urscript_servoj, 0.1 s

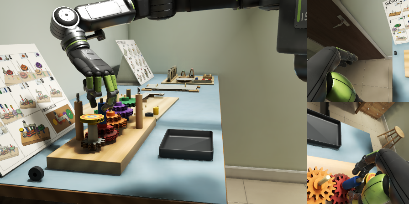R joints 85 40 -100 56 130 -89 -110, 512 -269 945, 0 0 -100, -51 86 0, 32, tips 15 23 124, 24 71 125, 6 71 125, -10 41 66, -22 39 60. L joints 107 5 -62 95 71 -116 81, 425 -45 1272, 0 0 -100, -100 0 0, 96, tips 15 12 123, 21 -106 124, 4 -106 125, -13 -107 122, -28 -104 102. Torso joints 472. Base. Camera 665 493 1108, -35 -91 -20, -93 36 0
servoj([1.4873, 0.6983, -1.7430, 0.9748, 2.2666, -1.5459, -1.9138]) # right
rq_move(169) # right
set_thumb([0.015, 0.023, 0.124]) # right
set_index([0.024, 0.071, 0.125]) # right
set_middle([0.006, 0.071, 0.125]) # right
set_ring([-0.010, 0.041, 0.066]) # right
set_little([-0.022, 0.039, 0.060]) # right
servoj([1.8734, 0.0924, -1.0863, 1.6632, 1.2337, -2.0271, 1.4065]) # left
rq_move(0) # left
set_thumb([0.015, 0.012, 0.123]) # left
set_index([0.021, -0.106, 0.124]) # left
set_middle([0.004, -0.106, 0.125]) # left
set_ring([-0.013, -0.107, 0.122]) # left
set_little([-0.028, -0.104, 0.102]) # left
set_torso([0.472])
set_base([0.000, 0.000, 0.0000])

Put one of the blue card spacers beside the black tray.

servoj([1.4703, 0.6980, -1.7395, 0.9769, 2.2594, -1.5305, -1.9206]) # right
rq_move(168) # right
set_index([0.024, 0.071, 0.126]) # right
servoj([1.8735, 0.0928, -1.0858, 1.6643, 1.2342, -2.0277, 1.4072]) # left
set_base([0.000, 0.000, -0.0001])
